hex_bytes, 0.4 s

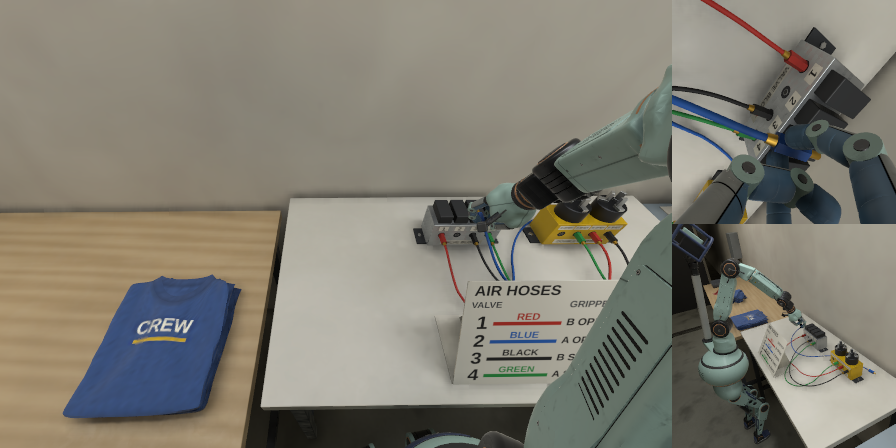R 352 498 466, -4 90 43, -9 -43 90, 18, tips 0 28 101, 12 3 142, -11 0 142. Base. Camera 670, 0 74 67, 100 0 0

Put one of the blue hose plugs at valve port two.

848640B9D98F775928F9A800800800800800800800800800800800800
